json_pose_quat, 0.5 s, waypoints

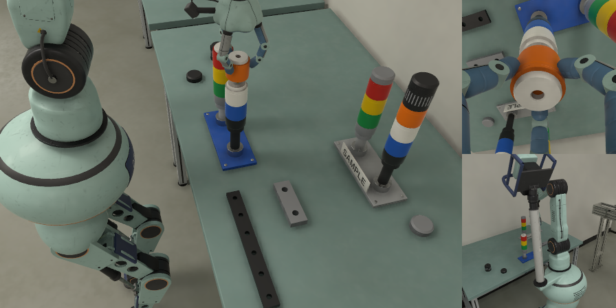R 333 -55 286, 0 0 -100, 70 71 0, 41, tips 0 -28 146, 23 14 145, -27 16 146. Base. Camera 132 -787 804, 17 66 -73, 97 -24 1
{"arm": {"position": [0.333, -0.055, 0.286], "rotation": [0.002, -0.380, -0.925, 0.002], "gripper": 0.041, "thumb": [0.000, -0.028, 0.146], "index": [0.023, 0.014, 0.145], "middle": [-0.027, 0.016, 0.146]}, "base": [0.000, 0.000, 0.000]}

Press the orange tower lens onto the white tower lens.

{"arm": {"position": [0.332, -0.054, 0.261], "rotation": [0.001, -0.380, -0.925, 0.001], "gripper": 0.026, "thumb": [0.000, 0.004, 0.128], "index": [-0.013, -0.007, 0.119], "middle": [0.012, -0.007, 0.119]}}
